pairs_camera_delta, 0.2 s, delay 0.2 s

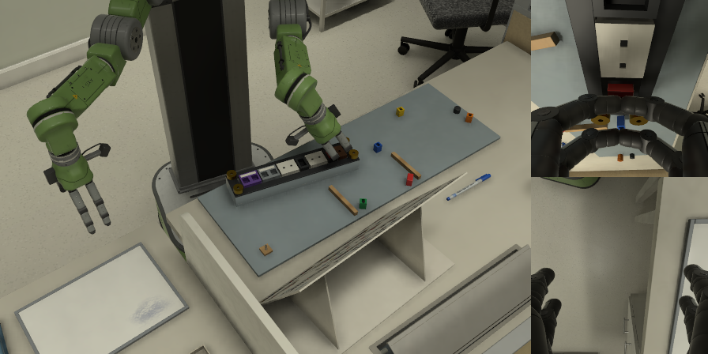R -404 59 1357, 2 67 74, 60 59 -55, 126, tips 18 -74 147, 18 74 147, -18 74 147, -18 -74 147. L 179 -73 1491, 45 46 77, -37 -69 63, 0, tips 18 7 130, 18 -5 130, -18 -6 131, -18 6 131. Base. Camera 1129, -2 -67 -74

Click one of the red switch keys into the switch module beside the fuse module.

R: position x=+0 y=+0 z=+0 rotation rx=+0.0 ry=+0.0 rz=+0.0 index index_x=+0 index_y=+0 index_z=+0 middle middle_x=+0 middle_y=+0 middle_z=+0 ring ring_x=+0 ring_y=+0 ring_z=+0 | L: position x=+3 y=-7 z=-9 rotation rx=+0.5 ry=+0.2 rz=+0.4 thumb thumb_x=+0 thumb_y=-9 thumb_z=-5 index index_x=+0 index_y=+13 index_z=-9 middle middle_x=+0 middle_y=+16 middle_z=-11 ring ring_x=+0 ring_y=-17 ring_z=-11
